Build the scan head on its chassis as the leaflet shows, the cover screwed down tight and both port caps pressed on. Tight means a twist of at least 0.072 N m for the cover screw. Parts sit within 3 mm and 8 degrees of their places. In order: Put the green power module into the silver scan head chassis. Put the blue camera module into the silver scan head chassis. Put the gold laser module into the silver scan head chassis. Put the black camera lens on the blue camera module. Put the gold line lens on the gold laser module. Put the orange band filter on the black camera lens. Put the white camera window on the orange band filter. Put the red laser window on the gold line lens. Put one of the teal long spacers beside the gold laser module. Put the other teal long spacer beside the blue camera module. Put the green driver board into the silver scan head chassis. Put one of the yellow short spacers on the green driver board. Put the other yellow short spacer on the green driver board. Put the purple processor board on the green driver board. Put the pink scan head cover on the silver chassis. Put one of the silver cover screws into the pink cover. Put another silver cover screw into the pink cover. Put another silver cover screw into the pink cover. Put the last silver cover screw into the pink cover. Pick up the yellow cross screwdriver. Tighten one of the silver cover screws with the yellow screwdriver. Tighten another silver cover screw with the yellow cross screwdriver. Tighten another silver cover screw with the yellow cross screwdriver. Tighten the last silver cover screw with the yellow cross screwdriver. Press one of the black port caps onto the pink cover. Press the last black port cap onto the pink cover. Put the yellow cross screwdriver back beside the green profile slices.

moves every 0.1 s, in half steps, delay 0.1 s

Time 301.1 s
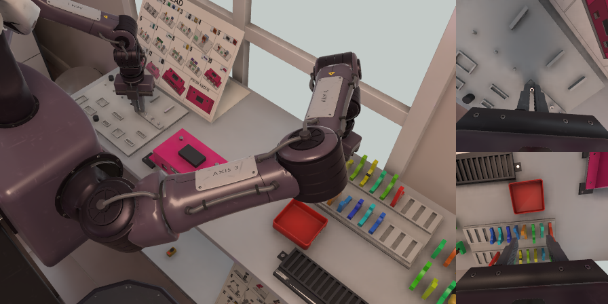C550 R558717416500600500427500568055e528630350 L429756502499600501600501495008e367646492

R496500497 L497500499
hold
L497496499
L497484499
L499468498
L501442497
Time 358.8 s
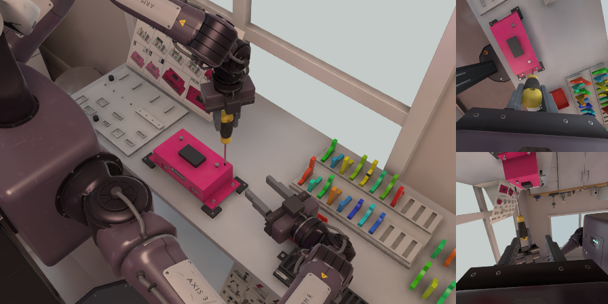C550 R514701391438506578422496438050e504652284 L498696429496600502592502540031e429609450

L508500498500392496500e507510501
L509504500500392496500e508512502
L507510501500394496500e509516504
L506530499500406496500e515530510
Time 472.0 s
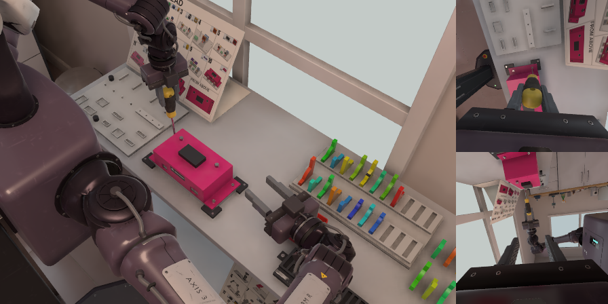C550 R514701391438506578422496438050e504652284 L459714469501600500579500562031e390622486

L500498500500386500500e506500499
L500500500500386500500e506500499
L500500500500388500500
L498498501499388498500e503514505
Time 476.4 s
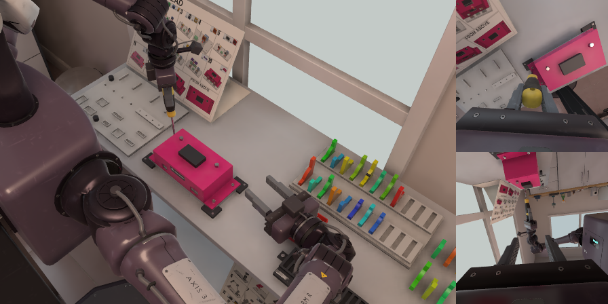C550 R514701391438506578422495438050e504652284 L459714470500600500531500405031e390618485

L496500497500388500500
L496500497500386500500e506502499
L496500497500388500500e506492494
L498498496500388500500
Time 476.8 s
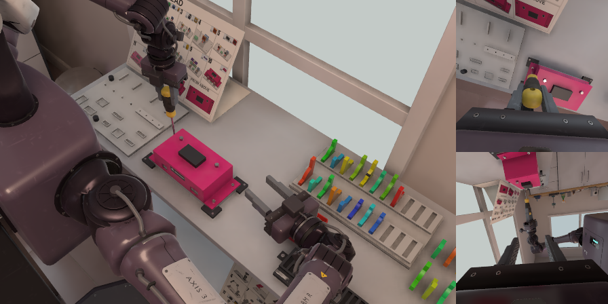C550 R514701391438506578422495438050e504652284 L458714470500600500592500461031e389622486

L498498496498388501500e506500499
L499498498498386501500e507494496
L500498500500388500500e506502499
L498500501500388500500e506500499
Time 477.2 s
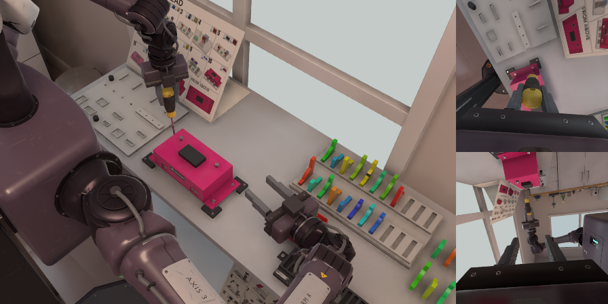C550 R514701391438506578422495438050e504652284 L459714469500600499590500544031e390621486

L498500501500388500500
L500498500500386500500e506502499
L500500500498386501500e507496496
L498498501498388501500
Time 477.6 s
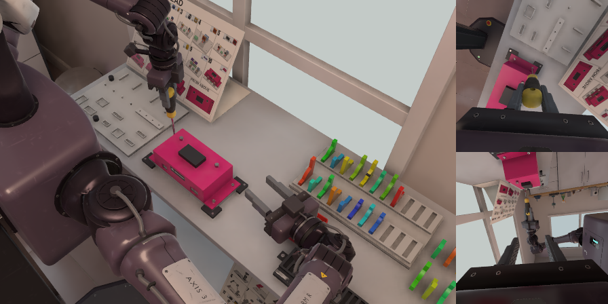C550 R514701391438506578422495438050e504652284 L459714469500600500525500597031e390622486

L497498499500388500500e504502500
L496500502500388500500e505496497
L496498502500396500500
L497500499500434500500
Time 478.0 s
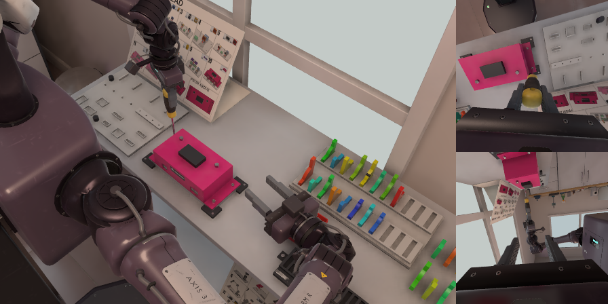C550 R514701391438506578422496438050e504652284 L460714470500600500444500583031e390622486

hold
L498498501500496500500
hold
hold
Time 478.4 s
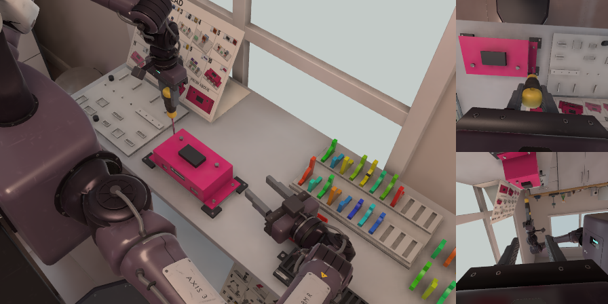C550 R514701391438506578422495438050e504652284 L460714470500600500429500571031e391623487

L497504499
L497510499500508500500
L496508497500548500500e506490494
L495502496502592499500e506480490
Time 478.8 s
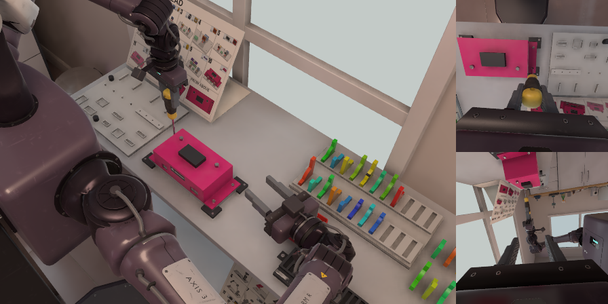C550 R514701391438506578422495438050e504652284 L460716470500600500434500576031e391624487

L494500497500610500500
L494500497500614500500e503478489
L493500499500614500500
L493500499500614500500
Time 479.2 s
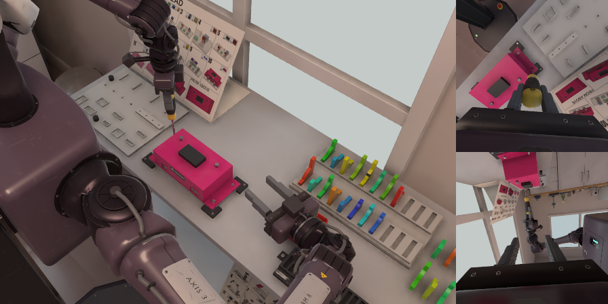C550 R514701391438506578422496438050e504652284 L459716469500600500512500599031e391619485

L494500501500614500500e507478487
L494500501500614500500
L496500500500614500500
L496500500501614502500e506494494
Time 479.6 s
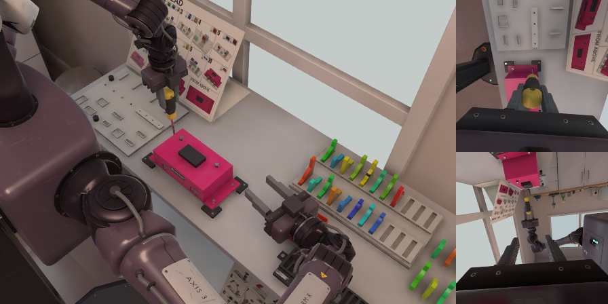C550 R514701391438506578422496438050e504652284 L459716469501600499583500556031e391614482

L495500503500614500500
L495500503500614500500e501504502
L496500502502614499500
L497500504500612500500e505504502
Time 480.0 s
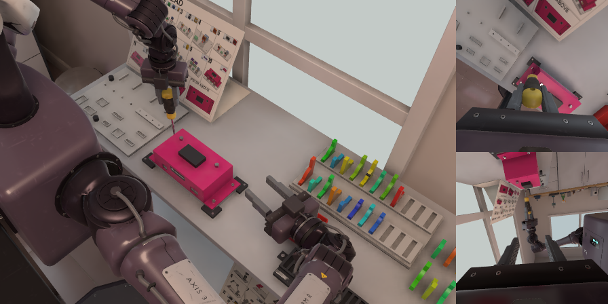C550 R514701391438506578422496438050e504652284 L459716469500600500596500472031e391613482

L497500504500614500500
L499500503502614499500e504504503
L499500503502614499500
L499500503499614498500e504502500
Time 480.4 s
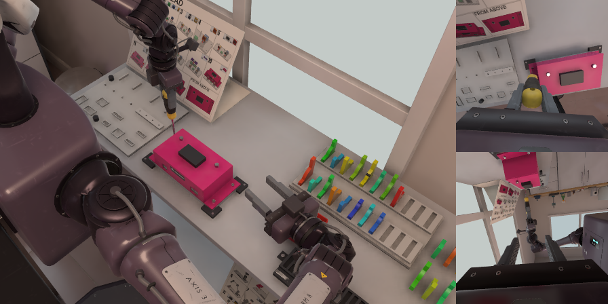C550 R514701391438506578422496438050e504652284 L459716470500600500542500409031e392613482

L501500502501614497500e504502500
L500500500501614497500e505506502
L500500500501614497500
L500498500499604498500
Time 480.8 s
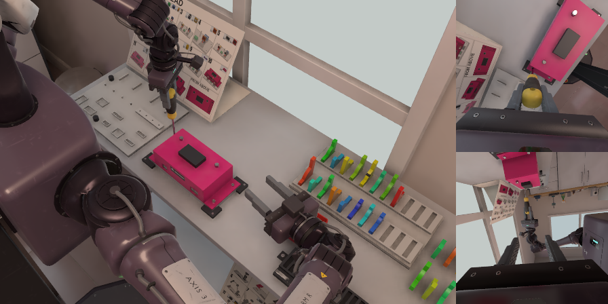C550 R514701391438506578422496438050e505652284 L459716470500600500458500409031e392613482

L499492498500560500500
L496484497502506499500
L495486498499448498500
L493494499499406498500
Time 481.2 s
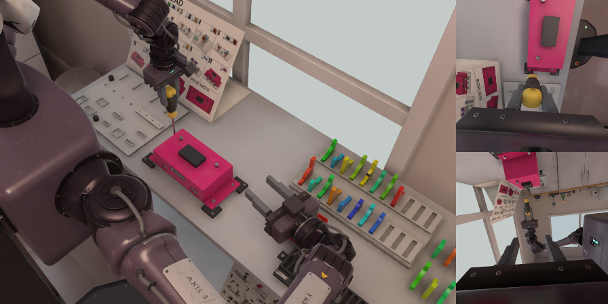C550 R515701391438506578422495438050e504652284 L459714470500600500434500425031e392611480

L491500500500390500500
L494500501500390500500
L496498497500388500500
L496498497500388500500e504516507
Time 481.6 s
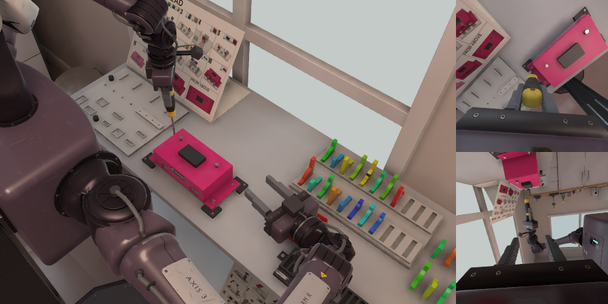C550 R514701391438506578422495438050e504652284 L459714470500600500510500400031e390616484

L496498497500388500500e504508503
L495500496500388500500
L496500497500388500500
L497500499500388500500e504518507
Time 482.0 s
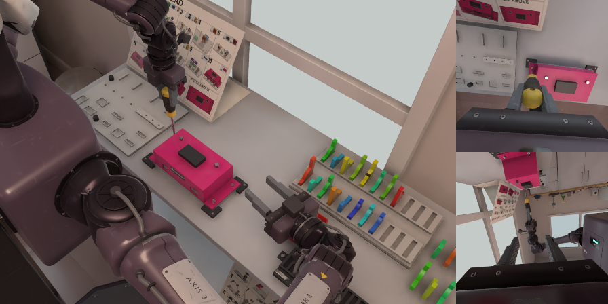C550 R514701391438506578422496438050e504652284 L458714469500600500582500442031e390620485

L499498498498388501500e506500499
L500498496498388501500e507496496
L499498498500386500500
L499498498502386499500e504500500
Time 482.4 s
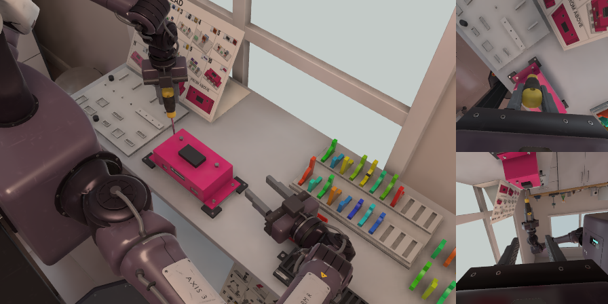C550 R514701391438506578422496438050e504652284 L459714469500600500597500523031e390621486

L497500499500388500500e505494497
L498500501500388500500e506500499
L500500500500388500500e506500499
L500498500500388500500e506502499
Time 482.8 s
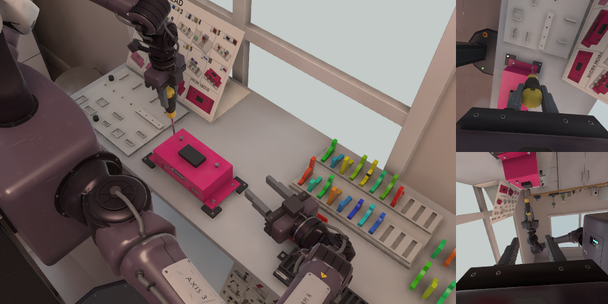C550 R514701391438506578422496438050e504652284 L459714469500600500546500589031e390622486

L498498501500388500500e504502500
L498500501499386498500e504498498
L498500501499386498500
L496498502500396500500
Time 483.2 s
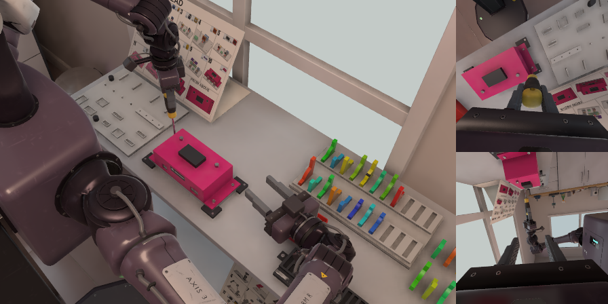C550 R514701391438506578422496438050e504652284 L460714469500600500462500593031e391621486

L496498502498436501500
Le504502500
L497498499500496500500
L497498499
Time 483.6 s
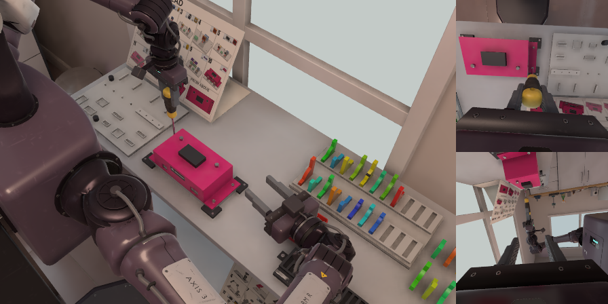C550 R514701391438506578422495438050e504652284 L460714470500600499430500571031e391624487

hold
L496500500
L496506500
L496512500502508499500
L496508497502548499500
